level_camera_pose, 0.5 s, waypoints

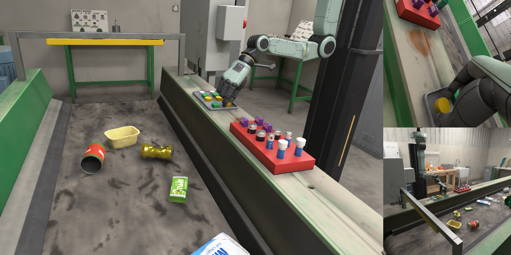R 165 365 1076, -22 97 13, -59 -3 -81, 17, tips 19 30 149, 20 80 151, 8 53 90, -13 48 79. Base. Camera 590, 2 41 91, 100 -5 0
R541591519478597513441497419017t500500500i500500500m500500500r500500500 B500500500

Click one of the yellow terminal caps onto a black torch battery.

R541592519478597513441497419000t502515497i503484496m500499496r500500496
